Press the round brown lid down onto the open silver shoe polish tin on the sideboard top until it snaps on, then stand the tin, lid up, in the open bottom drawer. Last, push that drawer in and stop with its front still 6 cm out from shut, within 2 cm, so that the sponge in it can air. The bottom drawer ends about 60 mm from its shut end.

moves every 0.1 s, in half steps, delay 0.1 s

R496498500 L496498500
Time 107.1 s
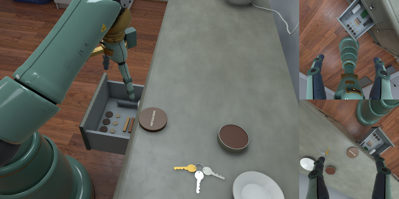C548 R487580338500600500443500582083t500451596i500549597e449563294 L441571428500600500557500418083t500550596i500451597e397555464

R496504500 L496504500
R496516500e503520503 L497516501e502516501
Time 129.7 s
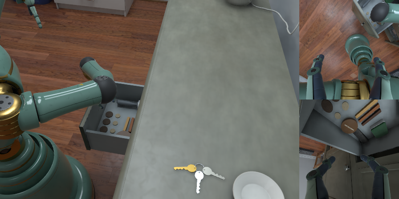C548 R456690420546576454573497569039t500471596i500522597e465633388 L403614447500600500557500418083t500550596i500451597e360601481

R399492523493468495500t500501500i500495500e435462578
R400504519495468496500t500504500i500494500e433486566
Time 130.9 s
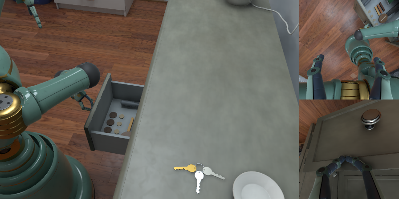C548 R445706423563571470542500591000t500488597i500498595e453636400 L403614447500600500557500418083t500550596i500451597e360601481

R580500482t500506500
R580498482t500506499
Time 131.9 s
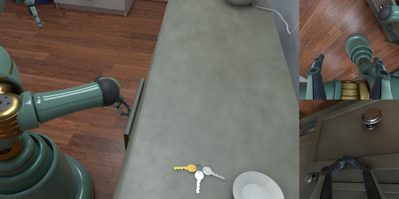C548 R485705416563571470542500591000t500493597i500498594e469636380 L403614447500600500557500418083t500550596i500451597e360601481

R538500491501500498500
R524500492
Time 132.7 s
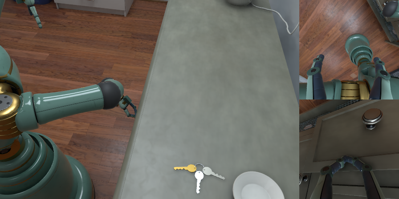C548 R489705415564571470542500591000t500493597i500498595e470635379 L403614447500600500557500418083t500550596i500451597e360601481

R452478507t500486499i500522502
R439472508t500490500i500515502
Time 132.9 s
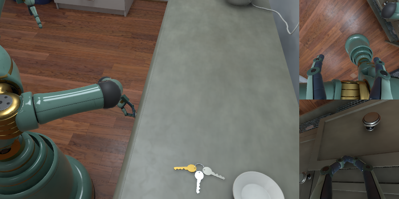C548 R484703416564571470542500591001t500491596i500503595e470634380 L403614447500600500557500418083t500550596i500451597e360601481

R432472510t500487500i500519501
R434474509t500498500i500506500
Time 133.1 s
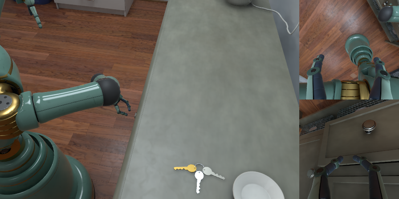C548 R477700417564571470542500591022t500482597i500515597e469634382 L403614447500600500557500418083t500550596i500451597e360601481

R450478508t500488500i500515500
R466484506t500478500i500523500
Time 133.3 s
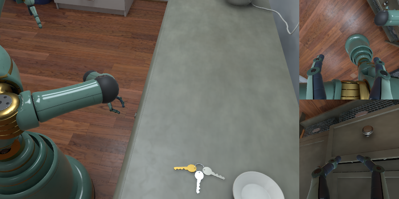C548 R471698418564571470542500591030t500479597i500520597e468633384 L403614447500600500557500418083t500550596i500451597e360601481

R481490503t500471500i500529500
hold
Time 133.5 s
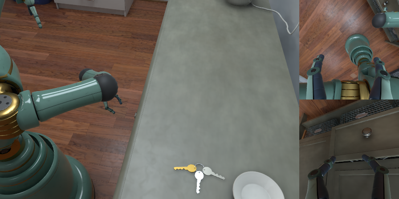C548 R469697419564571470542500591066t500460598i500538598e467633385 L403614447500600500557500418083t500550596i500451597e360601481

Rt500490499
hold
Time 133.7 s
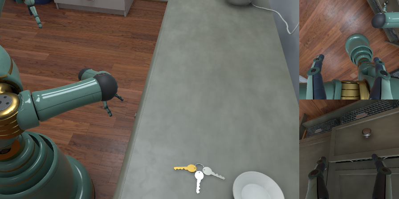C548 R469697419564571470542500591083t500450597i500548597e467633385 L403614447500600500557500418083t500550596i500451597e360601481

hold
hold
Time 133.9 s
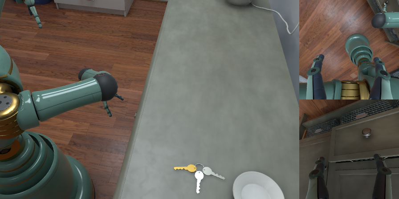C548 R469697419564571470542500591083t500450597i500549597e467633385 L403614447500600500557500418083t500550596i500451597e360601481

hold
hold
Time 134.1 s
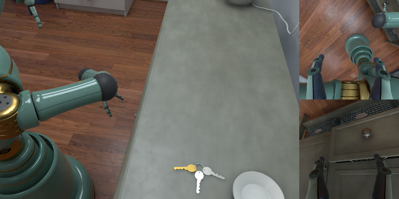C548 R469697419564571470542500591083t500450597i500549597e467633385 L403614447500600500557500418083t500550596i500451597e360601481

hold
hold
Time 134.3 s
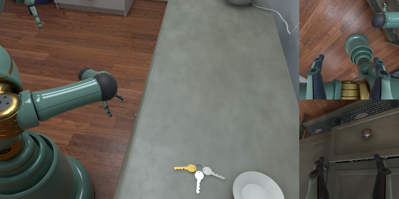C548 R469697419564571470542500591083t500450597i500549597e467633385 L403614447500600500557500418083t500550596i500451597e360601481

hold
hold
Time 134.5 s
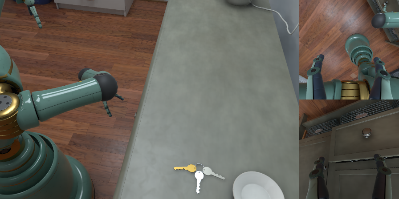C548 R469697419564571470542500591083t500450597i500549597e467633385 L403614447500600500557500418083t500550596i500451597e360601481

hold
hold
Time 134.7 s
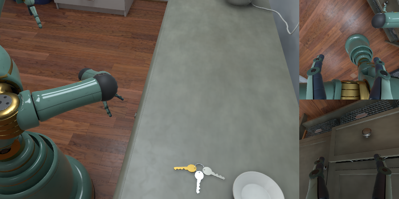C548 R469697419564571470542500591083t500450597i500549597e467633385 L403614447500600500557500418083t500550596i500451597e360601481

hold
hold
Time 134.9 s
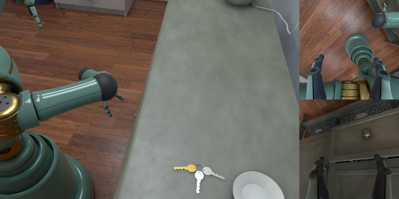C548 R469697419564571470542500591083t500450597i500549597e467633385 L403614447500600500557500418083t500550596i500451597e360601481

done
